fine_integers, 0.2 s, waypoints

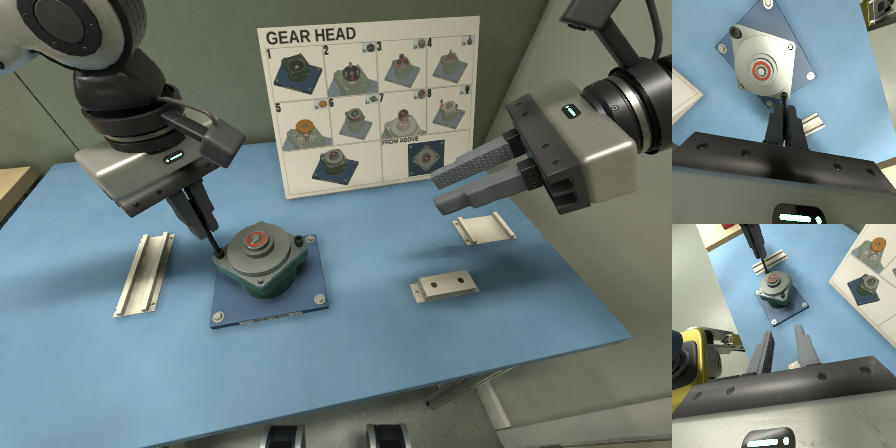R 329 -117 205, 12 76 -64, 99 -16 0, 30. L 337 159 144, 0 0 -100, -79 62 0, 5. Base. Camera 119 -1 391, 66 0 -75, -1 -100 0
32918,-11673,20534,-18539,-15813,-8617,2964,33687,15945,14421,-13720,28250,-15,534,0,0,0

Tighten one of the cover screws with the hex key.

32886,-11672,20595,-18455,-15930,-8572,2964,33653,15966,14523,-541,31401,-47,0,-57,-7,5
